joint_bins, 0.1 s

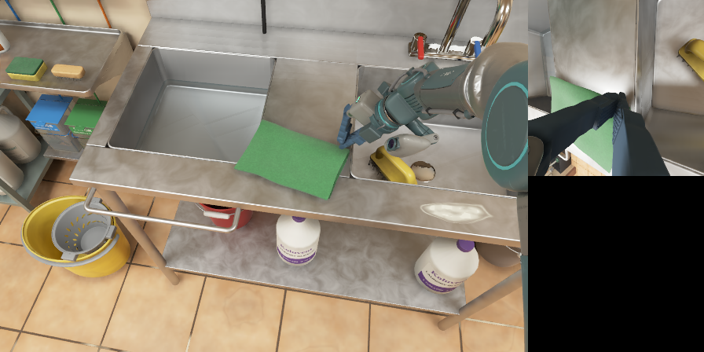R joints -6 59 79 -134 -39 -11, 723 181 902, 16 47 -87, -29 -81 -50, 0. Torso joints 263. Camera 162 234 1623, 52 13 -85, 17 -98 -4

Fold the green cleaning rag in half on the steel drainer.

128 128 128 128 128 128 1 128
